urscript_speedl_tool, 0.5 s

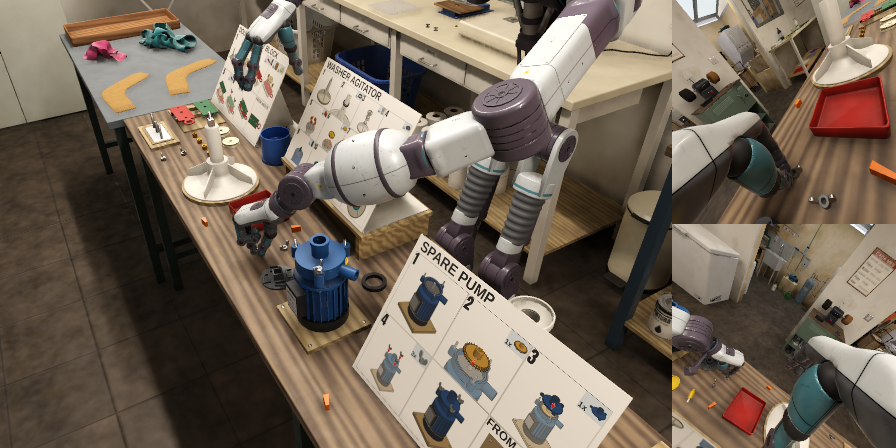R -162 506 1290, 0 100 0, -81 0 -59, 119, tips 21 -13 152, 30 130 154, 6 130 154. L -210 855 1071, -8 100 2, 97 8 -24, 0, tips 21 -49 153, 25 -67 155, 9 -56 79. Base. Camera 879, -1 59 81, 100 2 0

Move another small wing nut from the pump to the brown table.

speedl(in_tool([0.000, 0.000, 0.000, 0.00, 0.00, 0.00]), a=5) # right
rq_move(0) # right
set_thumb([0.000, 0.000, 0.000]) # right
set_index([0.000, 0.000, 0.000]) # right
set_middle([0.000, 0.000, 0.000]) # right
speedl(in_tool([0.001, 0.000, 0.002, 0.00, 0.00, 0.00]), a=5) # left
rq_move(255) # left
set_thumb([-0.002, 0.010, 0.002]) # left
set_index([-0.002, -0.010, 0.004]) # left
set_middle([0.000, 0.002, 0.004]) # left
set_base([0.000, 0.000, 0.000])
